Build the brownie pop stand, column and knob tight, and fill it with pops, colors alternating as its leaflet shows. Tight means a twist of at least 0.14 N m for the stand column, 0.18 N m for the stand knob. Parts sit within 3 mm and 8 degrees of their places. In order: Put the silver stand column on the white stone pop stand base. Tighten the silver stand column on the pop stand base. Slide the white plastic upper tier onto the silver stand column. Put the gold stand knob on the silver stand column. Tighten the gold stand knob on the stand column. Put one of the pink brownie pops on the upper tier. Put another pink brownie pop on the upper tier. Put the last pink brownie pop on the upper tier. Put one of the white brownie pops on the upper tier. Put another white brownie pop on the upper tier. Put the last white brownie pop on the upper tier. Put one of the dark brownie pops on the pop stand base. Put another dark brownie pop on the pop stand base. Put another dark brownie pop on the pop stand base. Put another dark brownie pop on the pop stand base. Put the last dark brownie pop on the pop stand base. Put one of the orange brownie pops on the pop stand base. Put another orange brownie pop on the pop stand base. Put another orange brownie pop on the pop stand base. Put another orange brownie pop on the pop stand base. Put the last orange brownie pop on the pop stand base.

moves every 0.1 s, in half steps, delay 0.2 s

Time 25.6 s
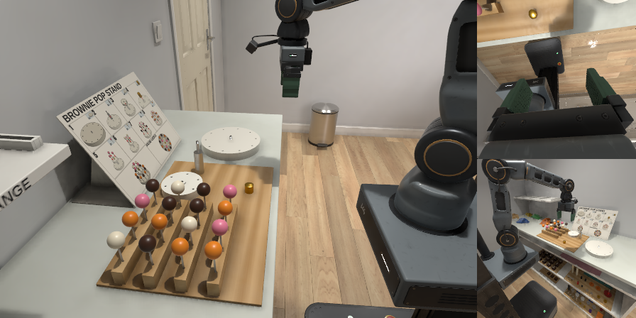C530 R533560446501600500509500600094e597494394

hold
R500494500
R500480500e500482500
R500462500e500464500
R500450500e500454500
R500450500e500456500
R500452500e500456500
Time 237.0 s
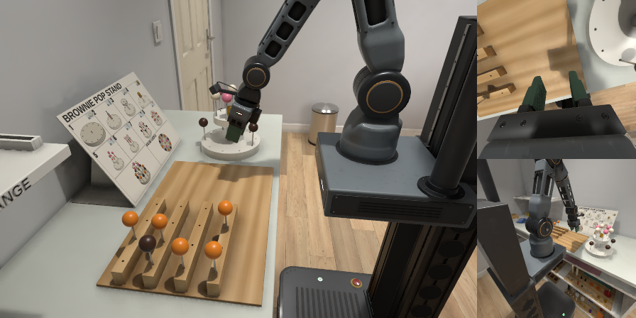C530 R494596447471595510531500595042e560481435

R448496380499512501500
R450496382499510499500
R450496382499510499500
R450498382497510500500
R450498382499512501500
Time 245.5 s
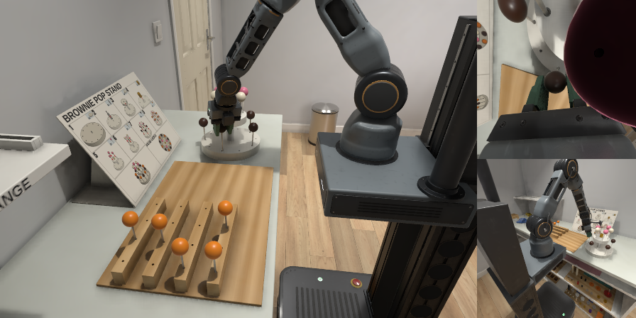C530 R486607483489595530594501534032e540493449

R501512496
R501512496
R501512499
R501510499500500500500
hold
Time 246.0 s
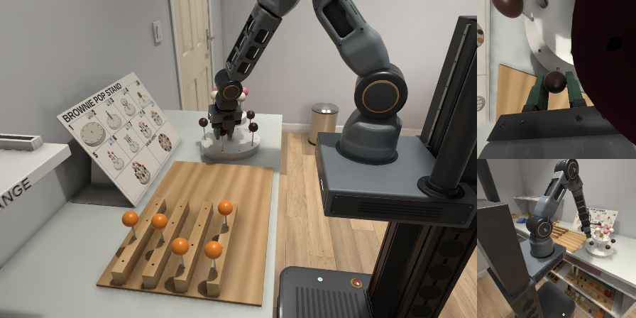C530 R486610482488594530594501534032e539494449

hold
R500500500500500500514
R500500500500500500510
hold
hold
hold
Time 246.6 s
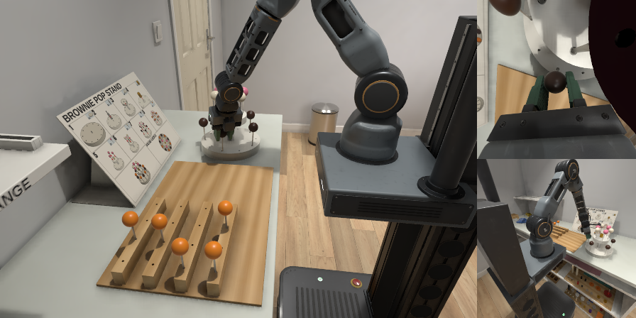C530 R486611482487594531594501534038e538494449

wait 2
R501492501501500499500
R501482501
R501470499501500499500
R501462499
R500454483
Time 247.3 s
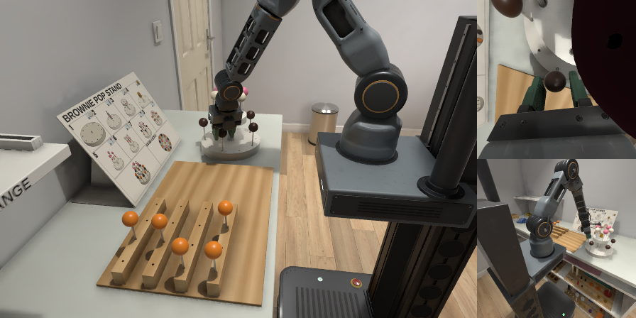C530 R486608482488594531594501534042e540493448

R502450459
R503462422
R506478391499500499500
R507492371
R508494367
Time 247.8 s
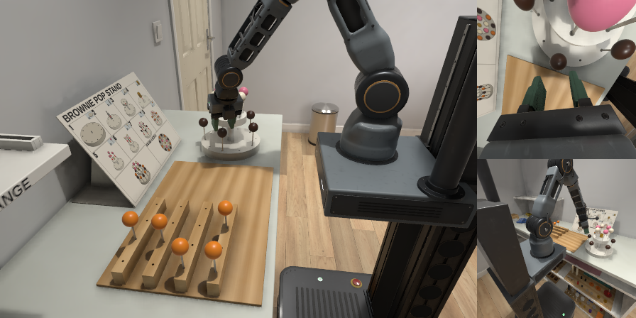C530 R487598471488594532594500534042e548487440

R508494367497500500500
R508494367
R507494366
R507494366497500497500
R508494367
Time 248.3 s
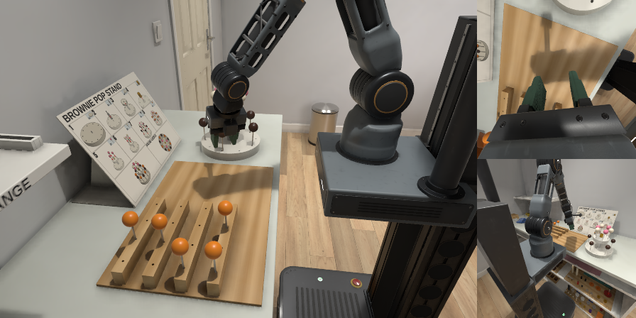C530 R489595437488594531594500534042e551485426

R508494367
R507494366497500500500
R507494366
R506502380
R505514398497500500500
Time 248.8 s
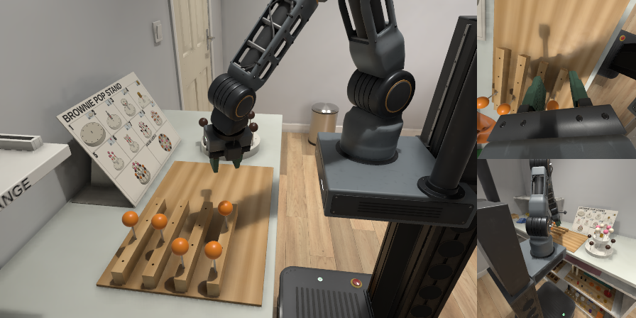C530 R491593402489595530594500535042e551487413

R503526431
R499534467
R500528492499500499500
R500518500
R500508500
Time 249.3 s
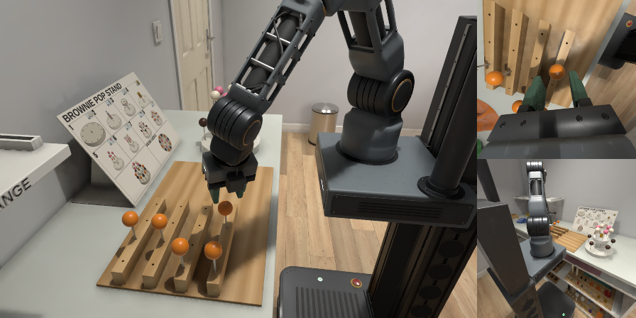C530 R492599384489595530594500534042e547492405

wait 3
R500500500
hold
hold
R500520500
R500540500
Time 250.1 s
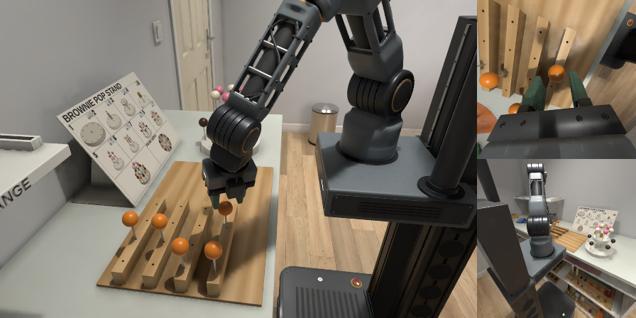C530 R492600384490595529594500534042e546493404

R500550500
R500542500500500500488
R500526500
hold
R500500500
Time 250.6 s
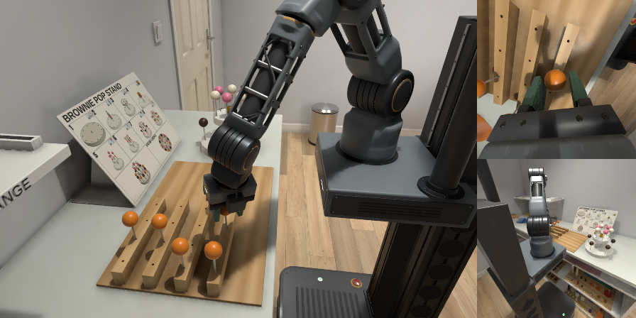C530 R492610384490595529594499534037e542498401

R500498500499500501496
hold
R500496500500500500500
R500484500
R500470500
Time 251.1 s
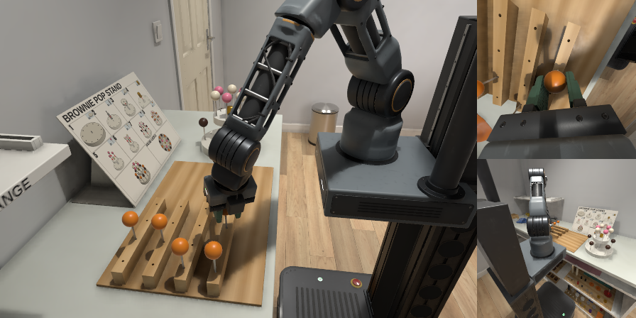C530 R492610384489595529594500534032e542497401

R501452501
R500438506500498500500
R490432530500492500500
R478436558500482500500
R466456591500472500500
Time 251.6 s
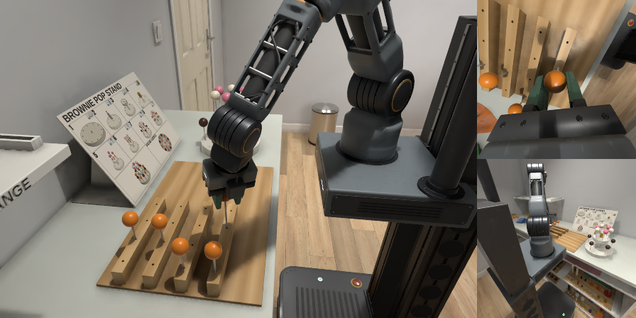C530 R491597386489595528593500537032e548491406

R457478614501464501500
R451492625501460501500
R452492626503458500500
R452490626503458500500
R452492626501458501500
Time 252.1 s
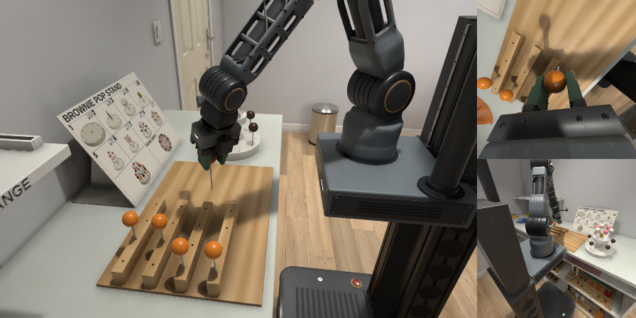C530 R480590414481595523577500564032e550486421

R452492626501460501500
R454492628501460501500
R452492626501460501500
R452492626501458501500
R452490626501458501500
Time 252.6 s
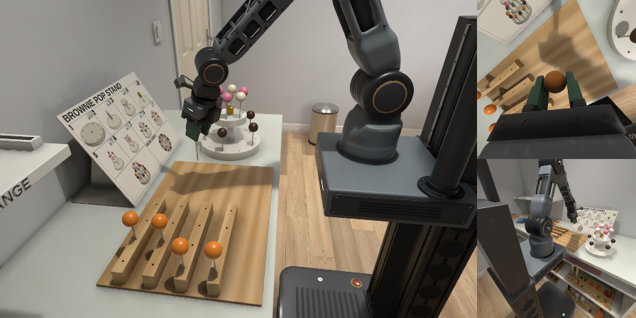C530 R469588447474595514549500587032e547487434

R454492628501460501500
R454492628501460501500
R455492626503458500500
R464492627503458500500
R475492630501458501500
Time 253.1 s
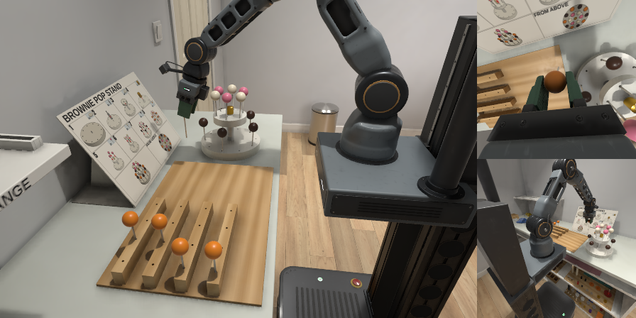C530 R457586479470595504514500599032e539494450

R488492631501458501500
R499492632501458501500
R515492628501458501500
R532490625500458500500
R554490617501456499500
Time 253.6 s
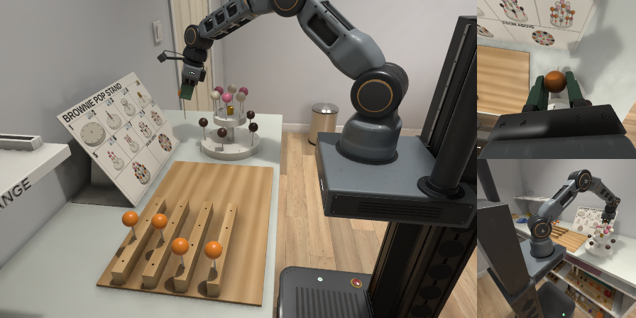C530 R454584513470595492476500597032e534508469

R576492607503456500500
R594492592501456501500
R606492576500458500500
R614492540501456499500
R617494501501454499500
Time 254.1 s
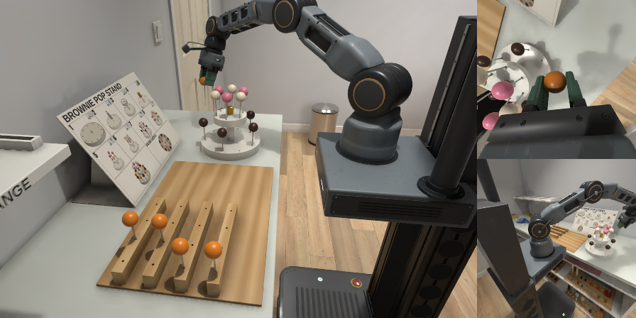C530 R475582539475595481441500581032e540517484

R601514461501458499500
R577542442501466499500
R542576454500480497500
R516592479
R503580494499498499500
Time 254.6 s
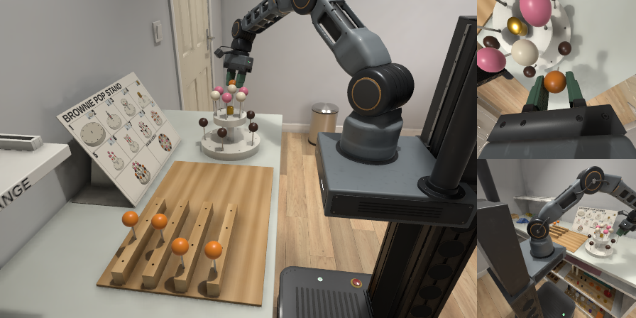C530 R497589533482595475418499558032e550506482

R499552499
R500526500
R500514500
R500506500
hold
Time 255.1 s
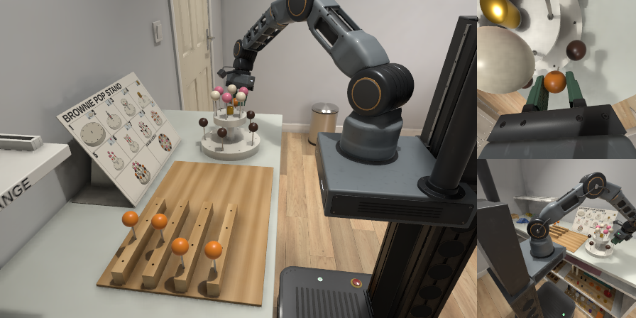C530 R498602532483595474418500557032e547511485

hold
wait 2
R501500499
R504502496
R507504493499500499500
R507504493
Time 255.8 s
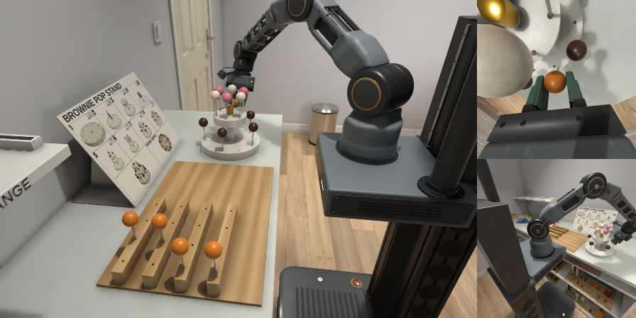C530 R498602532483595474418500557032e548510485

R506506494497500497500
R504506496
R503506497
R503506497
R501506499
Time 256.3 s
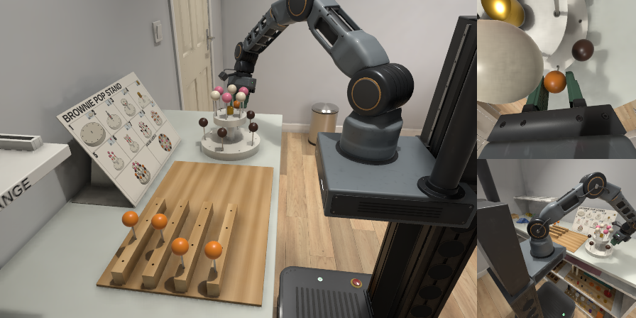C530 R499604530484595473418502557032e548510485

R500510500
R500512500
R500512500
R500510500
R500510500499500499500
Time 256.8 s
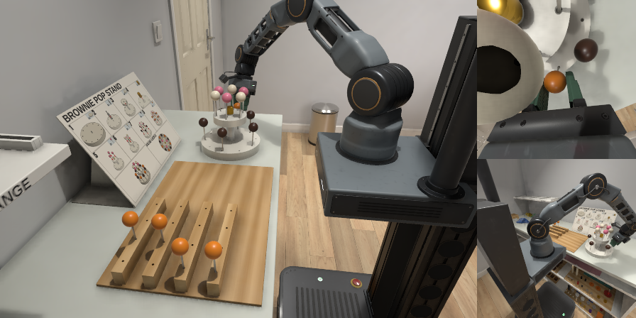C530 R500606530484595473418502557032e547511485

R499512501
R499512501499500499500
R499512501
R500512503499500499500
R500510503
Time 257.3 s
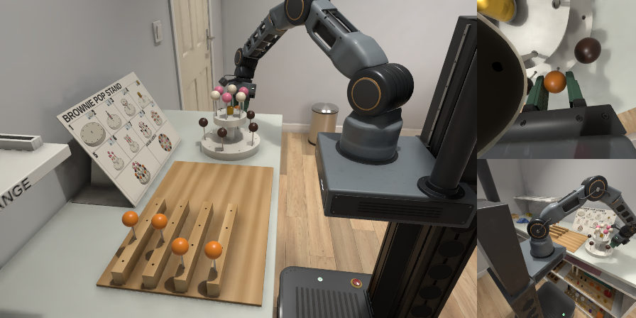C530 R499609530485595472418504557032e546514486

R500506500
R500502500
hold
hold
R500500500500500500514
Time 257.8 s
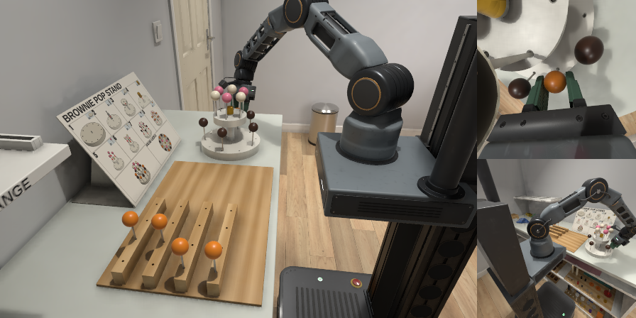C530 R499611531485595472418504557032e546515487

R500500500500500500510
hold
hold
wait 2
R500494500501500501500
R499486501504500507500
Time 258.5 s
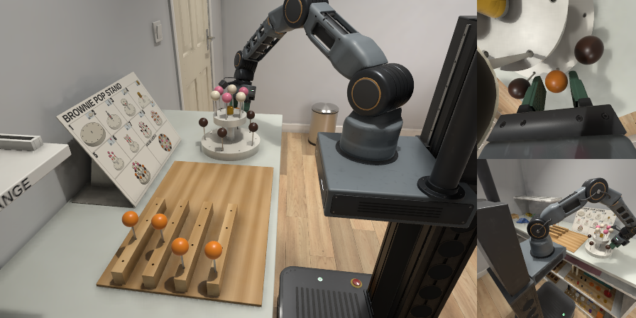C530 R499611531485595472418504557042e546515487

R499472501504500507500
R500462500
R500446500
R500428500
R500406500
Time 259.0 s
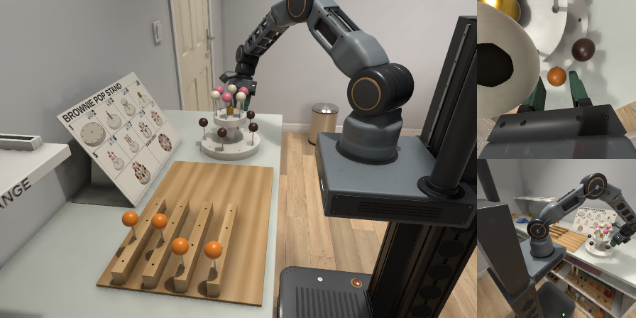C530 R499603531482595474418500557042e548510484

R500388500
R499378493500502500500
R495376480500508500500
R487396454500520500500
R476428423500534500500
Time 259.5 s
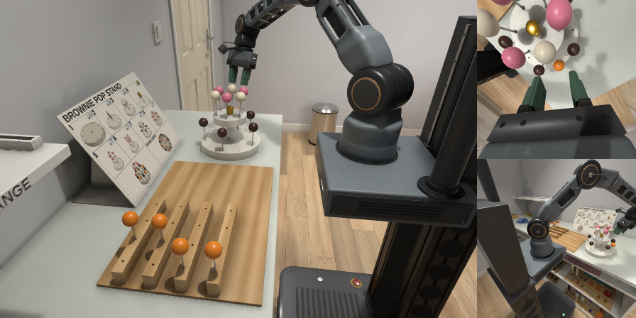C530 R499574529481595475419500559042e554498476

R469466396499544501500
R467496385499550501500
R465516383497552500500
R465524383499554499500
R465524381499554499500
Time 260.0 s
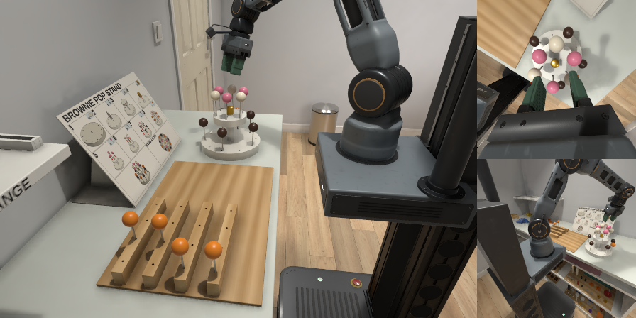C530 R491566504473595484448500585042e560485457

R467522379499552501500
R467522382499552501500
R467524385499554501500
R467524382497554500500
R468524381497552500500
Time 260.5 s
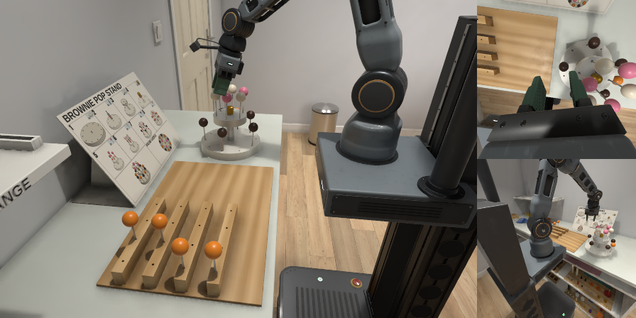C530 R482572473469595499494499600042e563481442

R468524381497552500500
R467524382497554500500
R467524382497554500500
R468524381499554499500
R470524382499554499500
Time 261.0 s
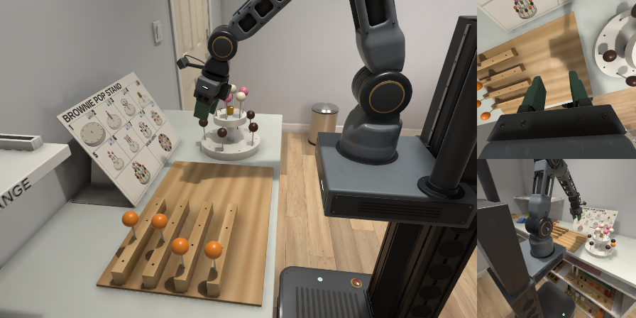C530 R474579442471595513540500592042e557482433

R470524382499554501500
R470524382499554501500
R470524382497554500500
R471524381497554500500
R471524381497554500500
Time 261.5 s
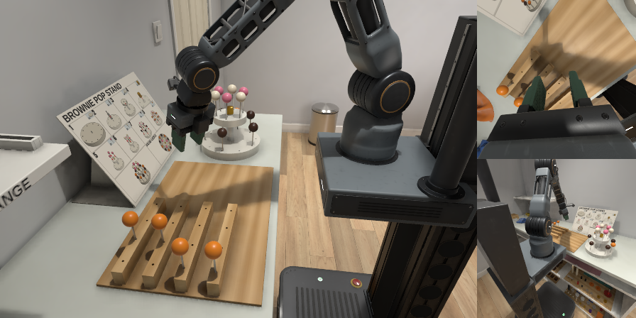C530 R466585412481595525578500563042e543490419

R471524381497552500500
R470524382500552500500
R474530392500548500500
R479538412499538501500
R485540445497524500500
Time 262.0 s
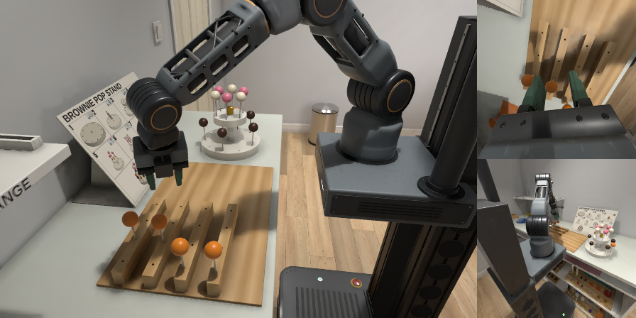C530 R459591381494595531598500520042e530508402

R493536476497512500500
R497528494
R500518500
R500508500
hold
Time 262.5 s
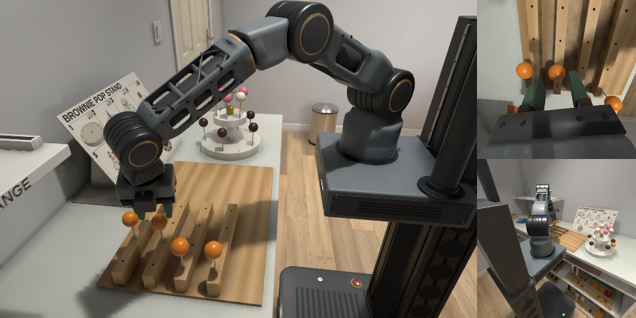C530 R457600373497595531600500509042e525518397

hold
R499500501
hold
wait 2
R500520500
R500542500
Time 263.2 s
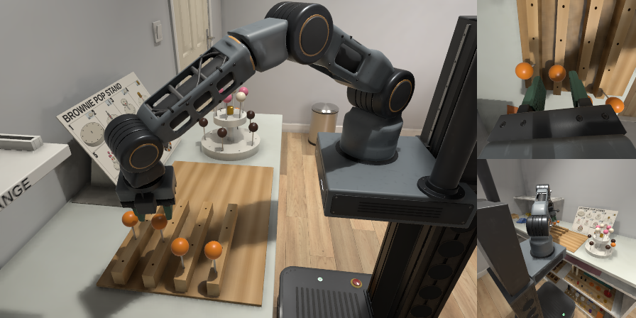C530 R457600373497595530600500509042e525518397

R500552500
R500544500500500500488
R500526500
hold
hold
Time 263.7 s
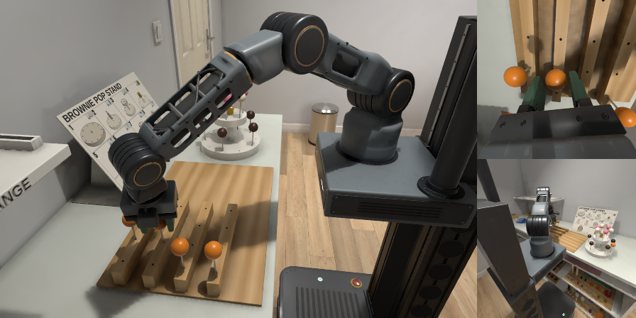C530 R457610373498595531600500509042e523523396

R500500500500500500496
hold
R500496500
R500484500
R500468500
R501450501
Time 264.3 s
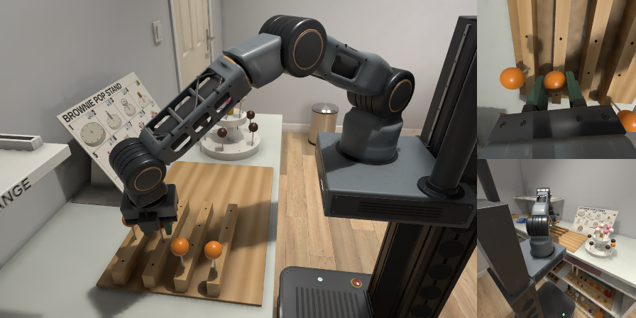C530 R457609373497595531600500509032e523523396

R501438504500502500500
R502430526500508500500
R505432554500516500500
R508450589500528500500
R512470613501536499500
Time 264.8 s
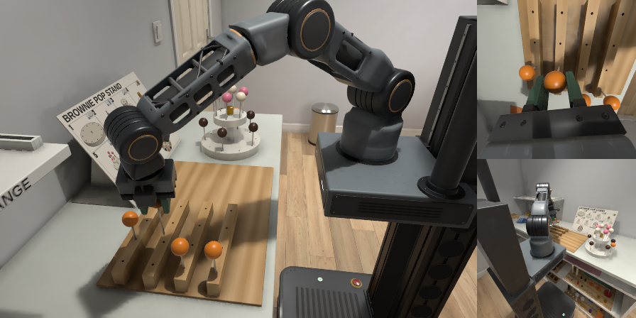C530 R457594378499595530600500503032e527513400

R513480623501538499500
R512480625500540500500
R512480625500540500500
R512482625501540499500
R512482625501538499500
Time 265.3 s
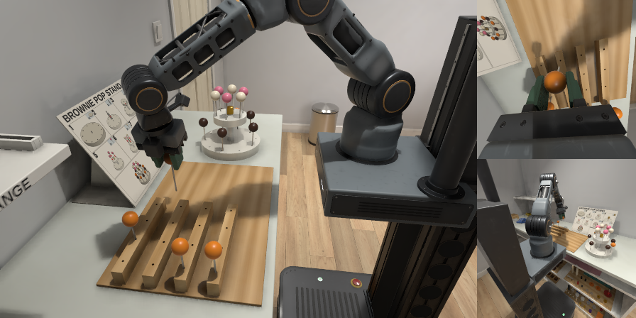C530 R460587409509595529595500470032e529502416

R512482625500538500500
R512480625500540500500
R512480625501540499500
R513482623501540499500
R512482622500538500500
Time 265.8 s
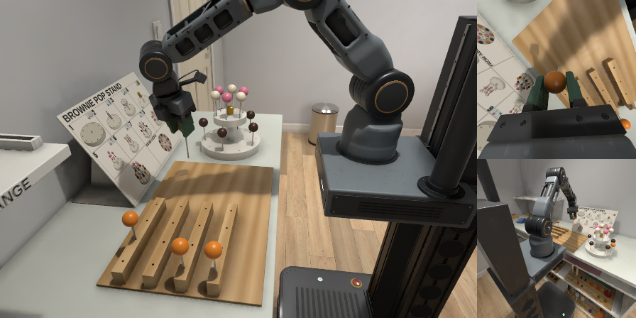C530 R464582442519595524579500438032e531498431

R510480623501538501500
R512480625503538500500
R512482625501540499500
R510482623500540500500
R512482622500538500500
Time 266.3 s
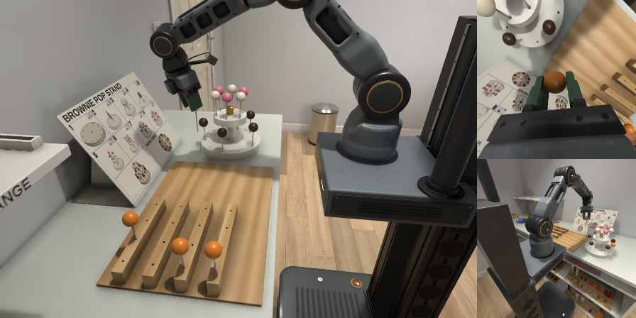C530 R467577474527595516552500415032e530500446

R512480622500538500500
R512482622501538499500
R510488623501538499500
R511510615501536501500
R509536602501534501500
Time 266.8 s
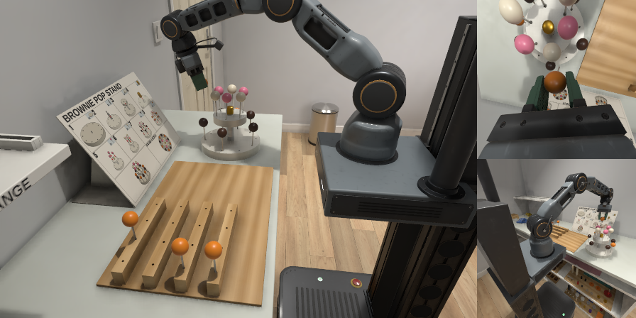C530 R470573506531595506520499402032e528511462

R506568575500524500500
R502590545501514499500
R500600520
R500596506501502501500
R500574500
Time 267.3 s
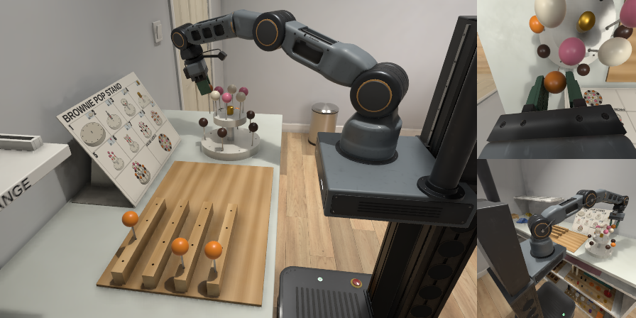C530 R471590523531595500500500400032e524529474

R500546500
R499524499
R499512499
hold
hold
